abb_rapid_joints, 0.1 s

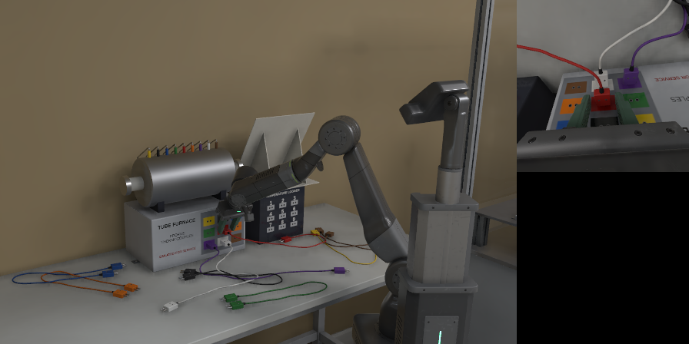R joints -66 37 80 -24 40 48, 419 523 107, 41 28 -87, -56 83 0, 39. Torso joints 330. Base. Camera -1393 466 781, 97 -3 -25, -2 -100 1
MoveAbsJ [-66.2,36.7,80.0,-24.3,40.0,48.1], vmax, fine, tool0;
g_MoveTo 38.9;
Set_torso [329.6];
Set_base [0.0,0.0,0.0];

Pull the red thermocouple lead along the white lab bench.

MoveAbsJ [-66.0,34.9,80.6,-22.8,40.5,45.1], vmax, fine, tool0;
